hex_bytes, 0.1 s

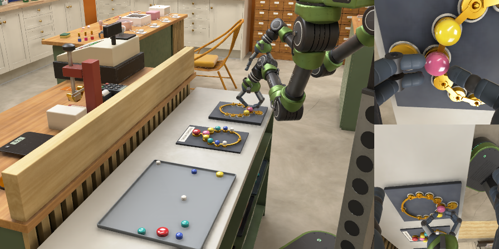R 392 616 2106, -8 97 -25, 95 0 -32, 126, tips 0 -75 146, 12 74 147, -12 74 147. L 311 743 1873, 2 100 -1, -93 2 37, 24, tips 0 21 130, 12 -20 131, -12 -21 131. Base. Camera 1608, 0 41 91, 100 0 0

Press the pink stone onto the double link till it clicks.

800800800800800800000800800800800800800800800800800800800800800800E0A8007E880680081480480081A804800800800
